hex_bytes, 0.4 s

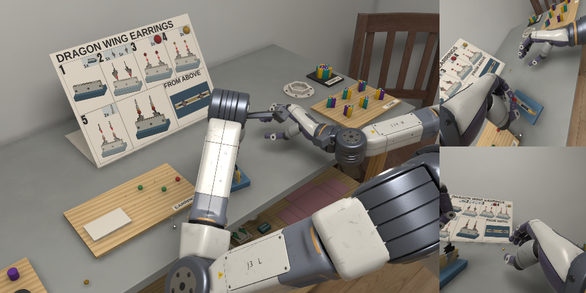R 126 645 941, -81 52 28, -19 -68 71, 30, tips 15 25 124, 21 69 125, 4 69 125, -12 70 122, -27 72 109. L 35 613 802, 0 100 8, -2 8 -100, 1, tips 17 -34 106, 19 -56 108, 7 -44 69, -10 -41 61, -21 -40 56. Base. Camera 715, 0 60 80, 100 0 0

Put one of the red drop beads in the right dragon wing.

800800800800800800B0B8008008008008008008008008008008008008008008007D27E3811800800800FF0800800800800800800800800800800800800800800800800800800
